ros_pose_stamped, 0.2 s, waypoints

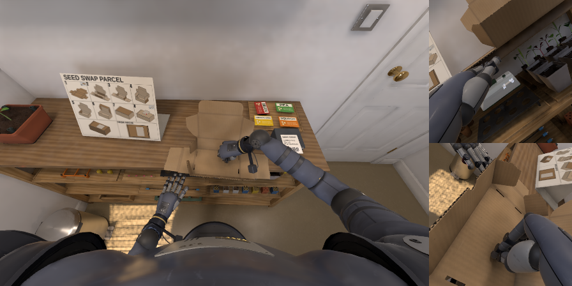R 447 -54 836, 12 0 -99, 12 99 1, 0, tips 11 47 123, 20 43 123, 3 52 125, -13 51 122, -28 53 110. L 314 161 736, 52 -20 -83, -82 18 -55, 27, tips 55 -104 74, 26 -141 100, 4 -150 106, -18 -145 97, -40 -123 85. Base. Head 0 56. Camera 118 0 1465, 56 0 -83, 0 -100 0
right_pose: {position: {x: 0.4471, y: -0.0544, z: 0.8359}, orientation: {x: 0.058, y: 0.997, z: 0.001, w: 0.058}}
right_gripper: {position: 0.0000}
right_thumb: {thumb_x: 0.0107, thumb_y: 0.0473, thumb_z: 0.1225}
right_index: {index_x: 0.0198, index_y: 0.0434, index_z: 0.1231}
right_middle: {middle_x: 0.0033, middle_y: 0.0521, middle_z: 0.1249}
right_ring: {ring_x: -0.0127, ring_y: 0.0508, ring_z: 0.1220}
right_little: {little_x: -0.0280, little_y: 0.0530, little_z: 0.1097}
left_pose: {position: {x: 0.3143, y: 0.1611, z: 0.7362}, orientation: {x: -0.591, y: 0.753, z: -0.248, w: 0.150}}
left_gripper: {position: 0.0266}
left_thumb: {thumb_x: 0.0554, thumb_y: -0.1042, thumb_z: 0.0741}
left_index: {index_x: 0.0264, index_y: -0.1411, index_z: 0.1000}
left_middle: {middle_x: 0.0040, middle_y: -0.1504, middle_z: 0.1060}
left_ring: {ring_x: -0.0178, ring_y: -0.1449, ring_z: 0.0973}
left_little: {little_x: -0.0397, little_y: -0.1232, little_z: 0.0849}
base: {forward: 0.0000, left: 0.0000, turn_left: 0.000}
head: {pan: 0.001, tilt: 0.976}

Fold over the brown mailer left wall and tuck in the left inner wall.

right_pose: {position: {x: 0.4470, y: -0.0563, z: 0.8230}, orientation: {x: 0.057, y: 0.997, z: -0.004, w: 0.051}}
right_thumb: {thumb_x: 0.0177, thumb_y: 0.0723, thumb_z: 0.1105}
right_index: {index_x: 0.0198, index_y: 0.0355, index_z: 0.1181}
right_middle: {middle_x: 0.0043, middle_y: 0.0431, middle_z: 0.1209}
right_ring: {ring_x: -0.0127, ring_y: 0.0507, ring_z: 0.1220}
right_little: {little_x: -0.0275, little_y: 0.0535, little_z: 0.1097}
left_pose: {position: {x: 0.3215, y: 0.1601, z: 0.7362}, orientation: {x: -0.590, y: 0.752, z: -0.251, w: 0.153}}
left_gripper: {position: 0.0267}
left_thumb: {thumb_x: 0.0554, thumb_y: -0.1043, thumb_z: 0.0741}
left_index: {index_x: 0.0266, index_y: -0.1437, index_z: 0.0962}
left_middle: {middle_x: 0.0041, middle_y: -0.1533, middle_z: 0.1021}
left_ring: {ring_x: -0.0173, ring_y: -0.1444, ring_z: 0.0978}
left_little: {little_x: -0.0398, little_y: -0.1231, little_z: 0.0845}
